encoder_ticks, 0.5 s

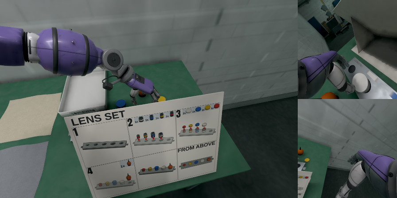R joints 21 128 31 114 114 -69 41, 411 -257 494, 0 0 -100, 100 0 0, 96, tips 15 -12 123, 21 106 124, 4 106 125, -13 107 122. L joints 113 45 -118 96 120 -34 -49, 479 109 98, 0 0 -100, -19 98 0, 59, tips 15 -10 124, 24 -84 125, 6 -85 125, -10 -40 66. Torso joints 475. Base. Head 12 50. Camera 139 17 540, 63 13 -77, 21 -98 0
2289,3503,2404,3339,3346,1263,2509,96,15,-12,123,21,106,124,4,106,125,-13,107,122,3338,2559,700,3139,3415,1662,1486,59,15,-10,124,24,-84,125,6,-85,125,-10,-40,66,475,0,0,2048,2184,2617

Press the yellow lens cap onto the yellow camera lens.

2287,3503,2403,3341,3346,1264,2510,96,15,-12,123,21,106,124,4,106,125,-13,107,122,3349,2416,658,3022,3406,1753,1660,60,15,-9,124,23,-84,125,6,-84,125,-10,-40,67,475,0,0,2048,2184,2617
